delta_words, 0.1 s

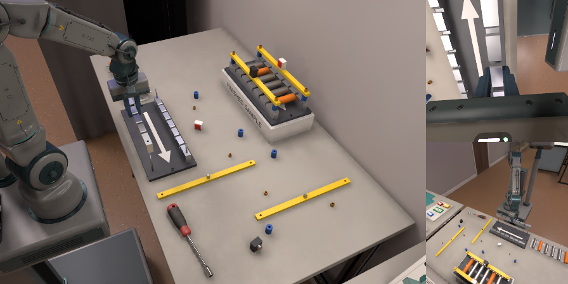R -244 701 809, 0 100 0, -91 0 -42, 18. Base. Camera 843, 0 72 69, 100 -1 0

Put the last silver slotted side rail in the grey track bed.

R left 1 down 16 away 2 tipaway 0 close 18 B500500500
